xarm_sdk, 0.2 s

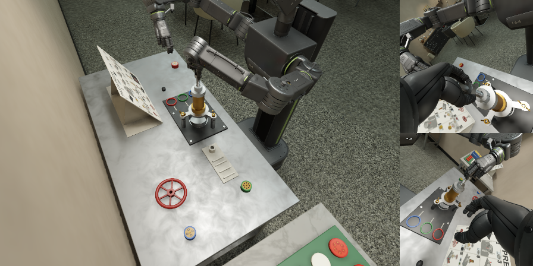R 492 -239 322, 0 0 -100, 11 99 0, 45, tips 13 10 104, 20 68 106, 5 68 105, -8 34 55, -17 33 50. L 455 -17 307, 0 0 -100, 40 92 0, 23, tips 13 -21 104, 20 -56 105, 5 -57 105, -9 -36 47, -18 -35 43. Base. Camera 816 653 916, -29 -53 -80, -88 48 0
right.set_servo_cartesian([492.5, -238.5, 322.2, 179.9, 0.1, 173.9])
right.set_gripper_position(479)
right.move_thumb(12.6, 10.3, 104.3)
right.move_index(19.9, 68.2, 105.6)
right.move_middle(5.1, 68.4, 105.4)
right.move_ring(-8.2, 33.5, 55.4)
right.move_little(-17.4, 33.0, 50.1)
left.set_servo_cartesian([454.6, -17.1, 307.1, 179.7, 0.1, 156.2])
left.set_gripper_position(238)
left.move_thumb(13.0, -21.2, 104.2)
left.move_index(20.3, -56.1, 105.2)
left.move_middle(5.0, -56.6, 105.0)
left.move_ring(-8.6, -36.0, 46.9)
left.move_little(-18.2, -35.0, 42.6)
base.move(0.0, 0.0, 0.0)

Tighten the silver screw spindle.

right.set_servo_cartesian([493.1, -238.5, 321.9, 180.0, 0.1, 173.9])
right.set_gripper_position(482)
right.move_thumb(12.6, 10.2, 104.3)
right.move_index(19.9, 68.0, 105.6)
right.move_little(-17.2, 33.0, 50.2)
left.set_servo_cartesian([456.0, -17.3, 305.6, 179.6, -0.4, 152.8])
left.set_gripper_position(81)
left.move_thumb(13.4, -41.2, 97.8)
left.move_index(17.8, -44.7, 102.0)
left.move_middle(4.9, -46.3, 101.2)
left.move_ring(-8.9, -35.4, 46.6)
left.move_little(-17.9, -35.0, 42.5)
